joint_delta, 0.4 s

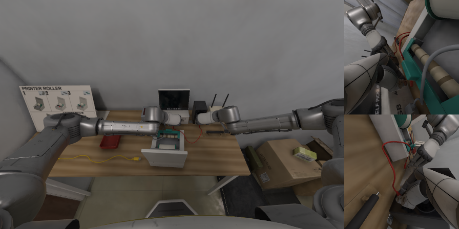R joints 60 66 -101 107 12 -7 17, 605 -213 896, 50 -1 -87, 3 100 1, 0, tips 17 40 134, 18 60 135, 7 48 67, -11 46 60. L joints 57 36 -85 105 31 -36 -1, 600 -44 901, 48 -3 -88, 6 100 0, 0, tips 18 -44 134, 19 -54 135, 7 -48 68, -11 -47 60. Torso joints 824. Base. Head -3 48. Camera 133 -6 1521, 67 -3 -75, -5 -100 0

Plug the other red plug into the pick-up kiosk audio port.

R507495495487505508498500t504529487i505470484m500500501r500499500 L501499499498502502499501t502480493i502520491m500500500r500500500 B500500500
